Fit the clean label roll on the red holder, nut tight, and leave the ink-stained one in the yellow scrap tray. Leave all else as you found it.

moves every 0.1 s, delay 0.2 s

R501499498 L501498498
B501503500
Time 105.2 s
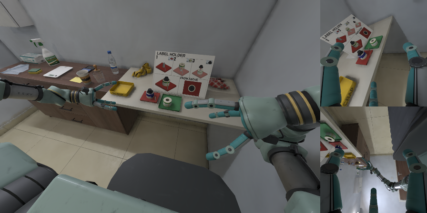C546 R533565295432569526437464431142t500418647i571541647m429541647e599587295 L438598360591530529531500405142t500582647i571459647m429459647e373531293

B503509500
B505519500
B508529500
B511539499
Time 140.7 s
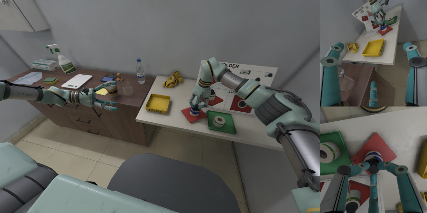C546 R557617366500600500437500578021t500481646i516509645m483510645e592563304 L438598360591530529531499405142t500582647i571459647m429459647e373532293

Rt500503499i498499500m503498499
Rt500501500i499500500m501499500
Rt500499500i500500499m500501500
Rt500499500i501501500m499501500
Rt500497499i502501499m498501499
Rt500496500i503502500m497502500
Rt500489500i510506501m491505501
Rt500491501
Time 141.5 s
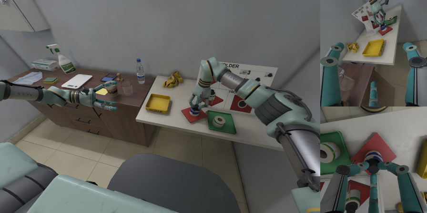C546 R557618365500600500437500578028t500477646i518510644m480512645e592563304 L438598360591530529531499405142t500582647i571459647m429459647e373532293

Rm494503501
Ri503502501
R501498498500501500500
R501499498500507500500
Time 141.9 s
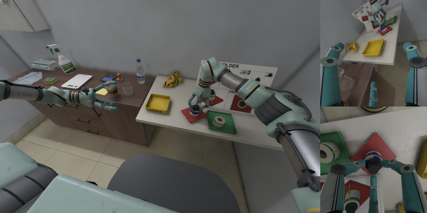C546 R556618365500600500437500578046t500468647i527516646m473516646e592563304 L438598360591530529531499405142t500582647i571459647m429459647e373532292

R501500498500513500500
R501502498500519500500
R501502499500521500500
R501502499500518500500
R502501499500515500500
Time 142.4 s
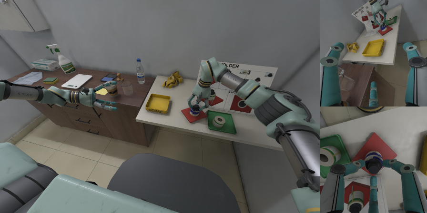C546 R557618365500600500449500586047t500468647i527516646m473516646e592564304 L438598360591530529531499405142t500582647i571459647m429459647e373532293

R501500498
hold
hold
Rt500504500i497498500m503498500
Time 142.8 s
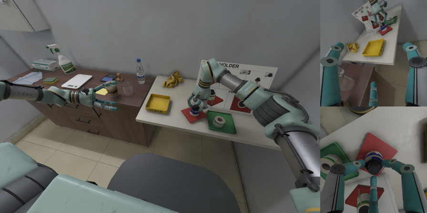C546 R557619365500600500463500593047t500468647i527516646m473516646e592565304 L438598360591530529531499405142t500582647i571459647m429459647e373532292

Rt500512500i490494500m510494500
Rt500512500i490494500
Rt500510500i490494500m510495500
Rt500506498i493496497m507496497
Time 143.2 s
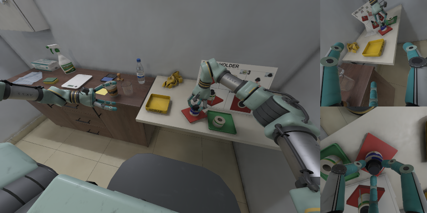C546 R557619365500600500463500593034t500476647i522513647m477513647e592565304 L438598360591530529531499405142t500582647i571459647m429459647e373532292

Rt500512494i485491492m515491492
Rt500519489i476486484m524486484
Rt500519489i475486483m525486483
Rm524486484
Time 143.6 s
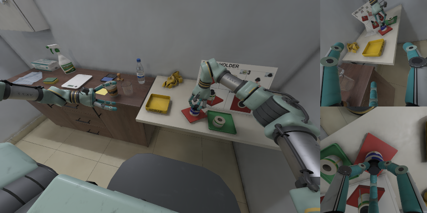C546 R557619365500600500463500593023t500482646i518510646m482510646e592565304 L438598360591530529531499405142t500582647i571459647m429459647e373532292

Ri476487485
Rt500518491
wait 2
R501498499501492500500
R501499498501483500500
R501499498501470500500e498499502
R501500499500461500500
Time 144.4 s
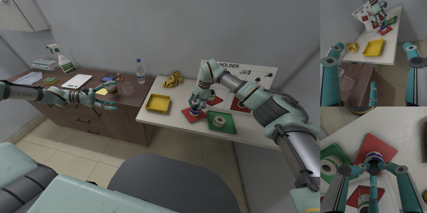C546 R557619365500600500460500592022t500482645i517509645m483509645e592565304 L438598360591530529531499405142t500582647i571459647m429459647e373532292

R501500499500453500500
R501499499500449500500
R501499499500445500500
R501499499500442500500
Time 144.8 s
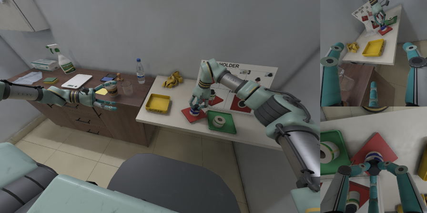C546 R557619365500600500426500567022t500482645i517509645m482509645e593563304 L438598360591530529531499405142t500582647i571459647m429459647e373532293

R501499499500440500500
R501499499500439500500
R501499499500439500500
R501499499500439500500
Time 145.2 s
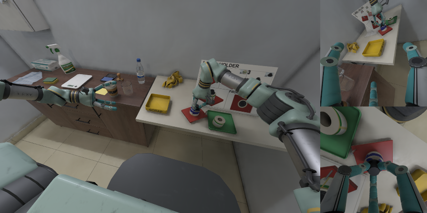C546 R557619366500600500401500511022t500482645i517509645m482509645e593560304 L438598360591530529531499405142t500582647i571459647m429459647e373532293

R500499499500439500500
R500499499500439501500
R500499498500439501500
R500499498500439500500m525488484
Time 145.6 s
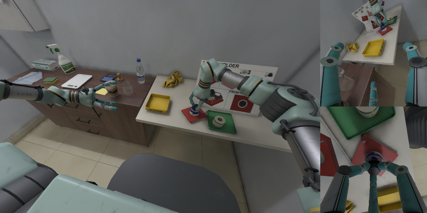C546 R557619366500600500415500447022t500482645i516509645m482509645e593556305 L438598360591530529531499405142t500582647i571459647m429459647e373532292

R500499498500439500500
R500499498500439500500
R500499498500439500500
R500499498500439500500e496499502
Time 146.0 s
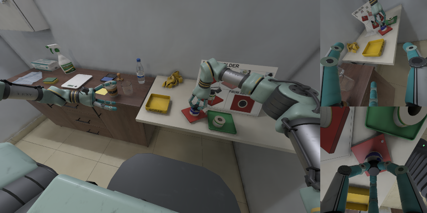C546 R557619366500600500466500406021t500482645i517509645m482509645e593553305 L438598360591530529531499405142t500582647i571459647m429459647e373532292

R500499498500439500500
R500499497500439500500
R500499497500439500500
R500499497500438500500
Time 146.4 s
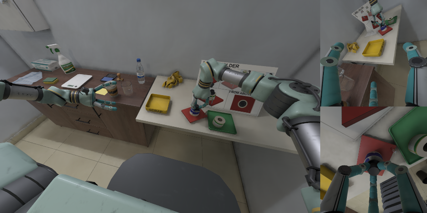C546 R557619366500600500532500405021t500482645i517509645m483509645e592553305 L438599360591530529530499405142t500582647i571459647m429459647e373532292

R500499497500438500500
R501499497500439500500
R501499497500439500500
R501499497500439500500t500518490i476489485m524487485
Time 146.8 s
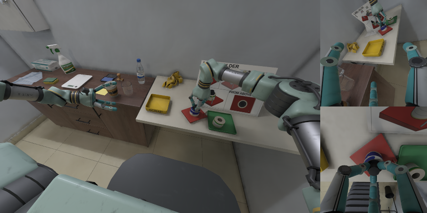C546 R557619366500600500584500446021t500482645i517509645m483509645e592550305 L438599360591530529531499405142t500582647i571459647m429459647e373532292

R501499497500439500500
R501499497500439500500
R501499497500439500500
R502498497500439500500
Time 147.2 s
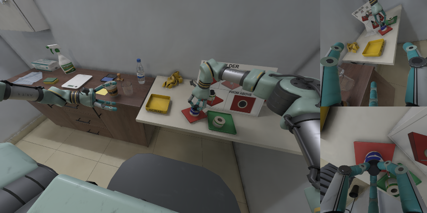C546 R557619366500600500600500509021t500482645i517509645m483509645e592548305 L438599360591530529531499405142t500582647i571459647m429459647e373532292

R502498497500439500500
R502498498500439500500
R502497498500439500500
R502497498500442500500
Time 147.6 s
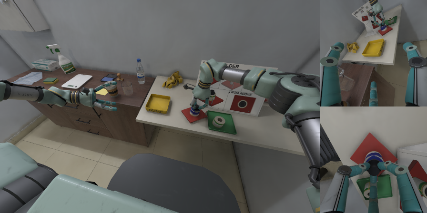C546 R557619365500600500573500569021t500482645i517509645m483510645e592547305 L438599360591530529531499405142t500582647i571459647m429459647e373532292

R502495498501457500500
R501493498
R501492498
R501492499
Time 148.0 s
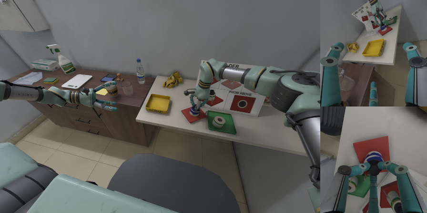C546 R557619365500600500523500597021t500482645i517509645m483510645e592545305 L438599360591530529531499405142t500582647i571459647m429459647e373532293

R500494499
hold
R500497498
Rt500514493i480495490m523486486
